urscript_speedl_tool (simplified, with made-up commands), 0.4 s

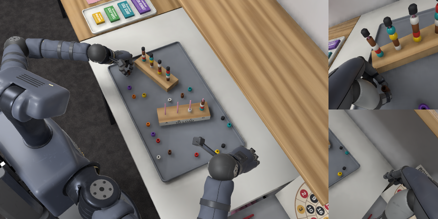R 208 1049 434, 0 100 0, 73 0 68, 96, tips 15 -12 123, 21 106 124, 4 106 125, -13 107 122, -28 104 102. L -163 1275 978, 16 98 -11, -59 0 -81, 3, tips 15 -32 125, 16 -57 126, 6 -44 72, -10 -40 63, -21 -39 58. Camera 1301, 0 85 52, 100 1 0

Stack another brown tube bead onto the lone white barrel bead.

right: speedl(in_tool([0.001, 0.000, 0.000, 0.00, 0.00, 0.00]), a=5)
right: rq_move(0)
right: set_thumb([0.000, 0.000, 0.000])
right: set_index([0.000, 0.000, 0.000])
right: set_middle([0.000, 0.000, 0.000])
right: set_ring([0.000, 0.000, 0.000])
right: set_little([0.000, 0.000, 0.000])
left: speedl(in_tool([0.155, 0.006, -0.061, 0.00, 0.00, 0.00]), a=5)
left: rq_move(255)
left: set_thumb([0.000, 0.000, 0.000])
left: set_index([0.000, 0.000, 0.000])
left: set_middle([0.000, 0.000, -0.006])
left: set_ring([0.000, 0.000, -0.005])
left: set_little([0.002, 0.000, -0.003])
